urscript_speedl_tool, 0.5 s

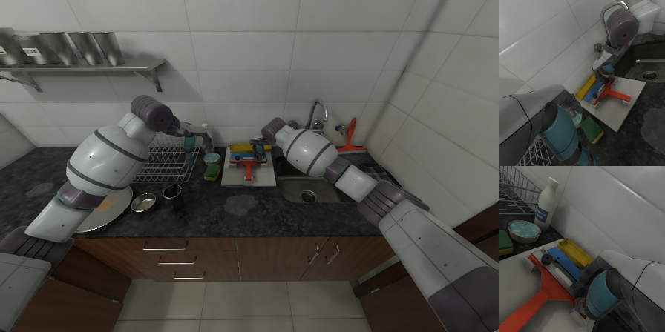R 55 572 709, 2 100 0, -27 1 96, 17, tips 22 41 153, 34 79 154, 9 79 154. L -208 428 548, 0 100 0, -42 0 -91, 87, tips 22 -5 153, 30 -111 155, 6 -112 154. Base. Head 0 42. Camera 645, 0 67 74, 100 0 0

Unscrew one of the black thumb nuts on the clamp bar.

speedl(in_tool([-0.001, 0.000, -0.001, -0.01, 0.00, 0.28]), a=5) # right
rq_move(212) # right
set_thumb([-0.002, -0.023, 0.006]) # right
set_index([0.002, 0.017, 0.004]) # right
set_middle([0.000, 0.015, 0.004]) # right
speedl(in_tool([0.000, 0.000, 0.000, 0.00, 0.00, 0.00]), a=5) # left
rq_move(69) # left
set_thumb([0.000, 0.000, 0.000]) # left
set_index([0.000, 0.000, 0.000]) # left
set_middle([0.000, 0.000, 0.000]) # left
set_base([0.000, 0.000, 0.000])
set_head([0.00, 0.00])
